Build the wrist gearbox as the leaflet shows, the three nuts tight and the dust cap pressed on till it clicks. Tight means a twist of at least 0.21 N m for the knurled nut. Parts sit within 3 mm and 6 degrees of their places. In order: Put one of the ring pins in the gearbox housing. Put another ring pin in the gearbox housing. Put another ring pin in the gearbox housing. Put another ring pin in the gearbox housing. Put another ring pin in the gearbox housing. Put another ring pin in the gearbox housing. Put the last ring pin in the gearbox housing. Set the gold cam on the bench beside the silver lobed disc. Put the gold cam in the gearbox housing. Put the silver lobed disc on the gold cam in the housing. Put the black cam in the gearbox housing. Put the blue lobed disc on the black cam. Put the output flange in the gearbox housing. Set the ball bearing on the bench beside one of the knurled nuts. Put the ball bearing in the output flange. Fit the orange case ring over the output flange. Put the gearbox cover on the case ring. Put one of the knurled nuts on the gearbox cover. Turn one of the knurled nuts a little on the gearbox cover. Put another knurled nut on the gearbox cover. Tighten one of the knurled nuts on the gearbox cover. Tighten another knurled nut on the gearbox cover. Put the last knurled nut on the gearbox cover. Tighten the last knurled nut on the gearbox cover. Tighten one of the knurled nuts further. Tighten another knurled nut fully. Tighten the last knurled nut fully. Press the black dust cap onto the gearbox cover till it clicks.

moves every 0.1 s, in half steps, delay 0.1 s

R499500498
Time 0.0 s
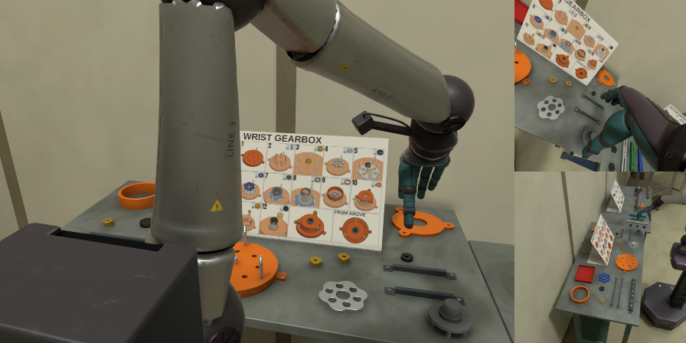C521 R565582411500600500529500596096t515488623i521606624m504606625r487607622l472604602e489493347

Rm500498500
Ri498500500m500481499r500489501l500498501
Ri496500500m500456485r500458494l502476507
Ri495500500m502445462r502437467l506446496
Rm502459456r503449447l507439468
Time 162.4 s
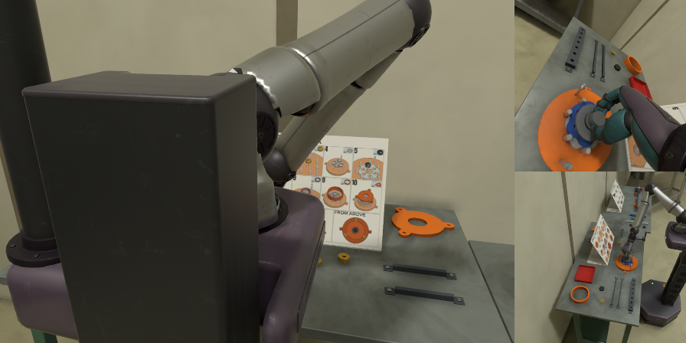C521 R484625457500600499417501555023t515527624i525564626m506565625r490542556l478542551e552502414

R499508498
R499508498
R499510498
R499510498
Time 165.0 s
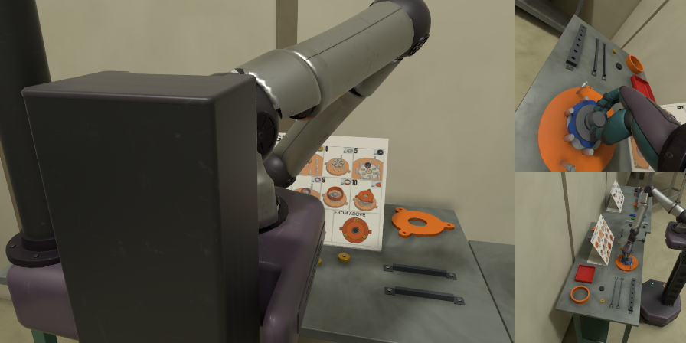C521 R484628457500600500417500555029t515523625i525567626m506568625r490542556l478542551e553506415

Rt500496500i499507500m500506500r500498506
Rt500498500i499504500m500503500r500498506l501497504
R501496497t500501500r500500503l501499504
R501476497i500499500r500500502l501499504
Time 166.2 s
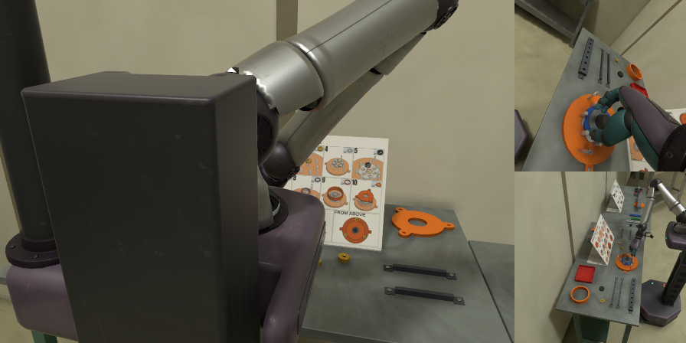C521 R484617442501600502415500553038t515520625i524573626m506574625r490540566l479539559e557496404

hold
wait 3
Rt500497501i499504501m500497499
Rt500488502i497515502m499484489
Rt500477500i495525500m499473471
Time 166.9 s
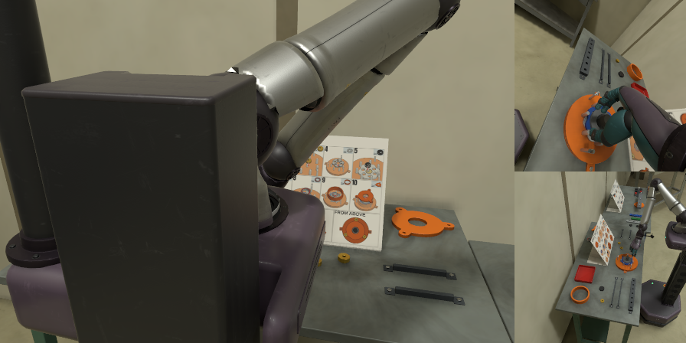C521 R484617442501600502415500552040t514518625i523576626m506572624r490540566l479539559e557496404

Rt500473498i493526497m500477461
Rt500479497i494517496m501487467
Rm501496482
Rt501496499i499502499m500498493
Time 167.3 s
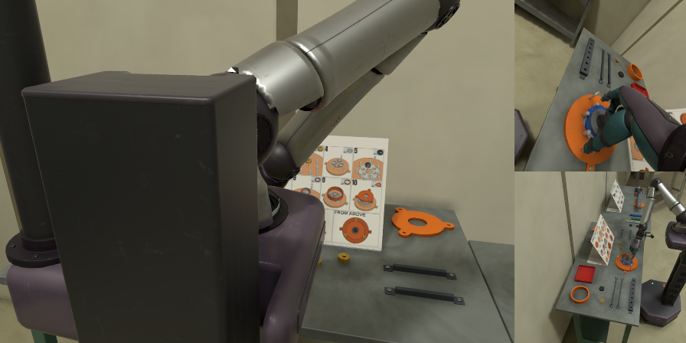C521 R484617442501600502415500552069t514490624i516604624m506544582r490540566l479539559e557496404

Rm500500494
hold
hold
B506498500
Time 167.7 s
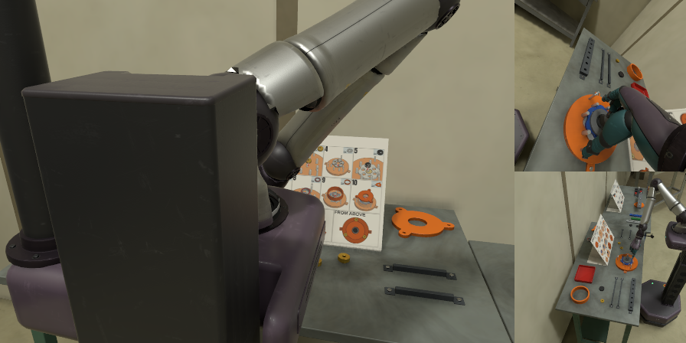C521 R484617442501600502415500552070t515488623i515602625m506544575r490540566l479539559e557496404

B517494500
B530490499
B541487499
B550484499
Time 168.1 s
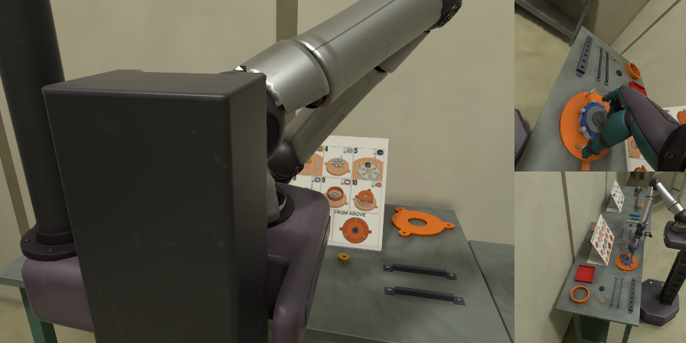C521 R490616449502600502415500553070t515488623i515602625m506544574r490540566l479539559e564496413

B556481499
B558480499
B557481499
B552483499
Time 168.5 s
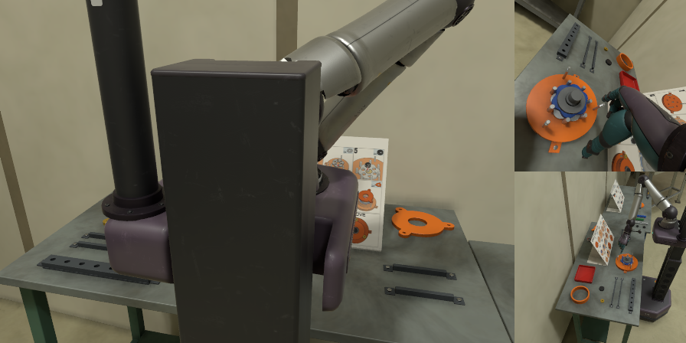C521 R505617470501600502415500553070t515488623i515602625m506544574r490540566l479539559e579496434

B546485499
B536488499
B525491499
B512496500
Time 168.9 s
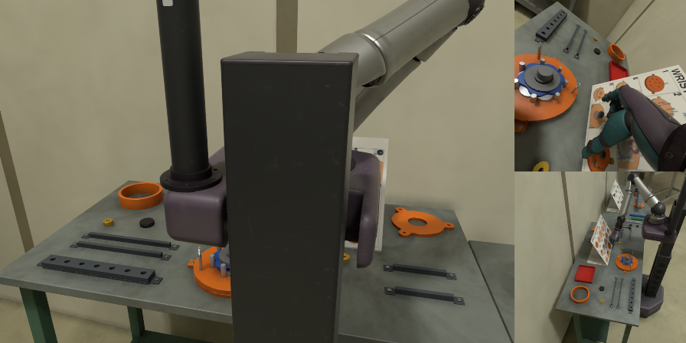C521 R516617485501600502415500553070t515488623i515602625m506544574r490540566l479539559e588496446

hold
hold
hold
hold
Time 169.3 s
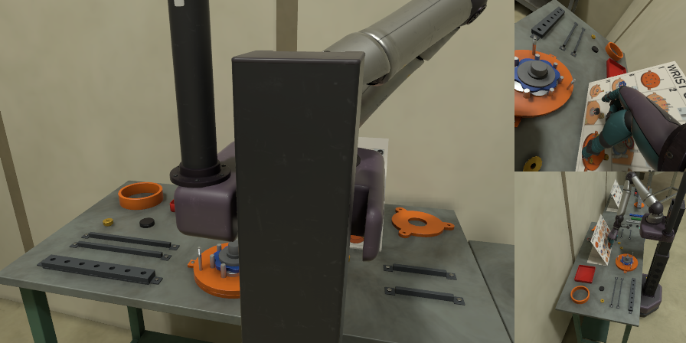C521 R517616487501600502415500553070t515488623i515602625m506544574r490540566l479539559e590496448

hold
hold
hold
R519500479507488497500t500502501i500498501
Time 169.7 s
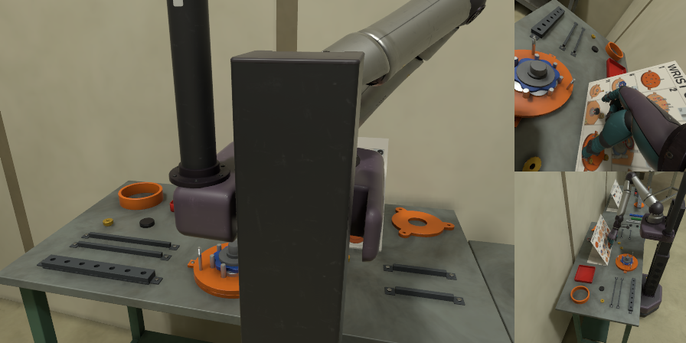C521 R517617487501600502415500553070t515488623i515602625m506544574r490540566l479539559e590496449

R541502458516474493500t500512501i500488500
R568506431531454491500i500488500
R586508412543436490500t500513500i500490499
R602508405554424494500t500511500i500495500
